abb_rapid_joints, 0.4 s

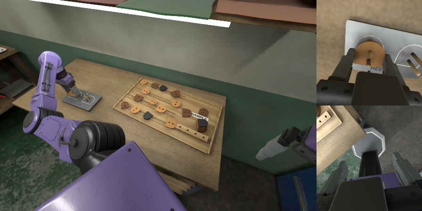R joints 168 25 54 114 5 -96 88, 326 -66 328, 0 0 -100, 0 -100 0, 94. L joints 125 127 85 63 -76 -124 6, 58 810 50, 0 1 -100, 48 -87 -1, 59. Torso joints 707. Base. Head 50 51. Camera 99 58 597, 41 48 -78, 77 -64 0
T_ROB_R: MoveAbsJ [168.3,24.8,54.2,114.1,4.9,-96.3,88.0], vmax, fine, tool0;
T_ROB_R: g_MoveTo 94.0;
T_ROB_L: MoveAbsJ [125.0,127.1,84.6,62.5,-76.1,-124.3,6.2], vmax, fine, tool0;
T_ROB_L: g_MoveTo 59.1;
Set_torso [706.6];
Set_base [0.0,0.0,0.0];
Set_head [49.9,50.9];

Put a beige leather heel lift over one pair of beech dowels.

T_ROB_L: MoveAbsJ [126.4,127.6,81.6,61.6,-78.4,-120.5,3.8], vmax, fine, tool0;
T_ROB_L: g_MoveTo 74.1;
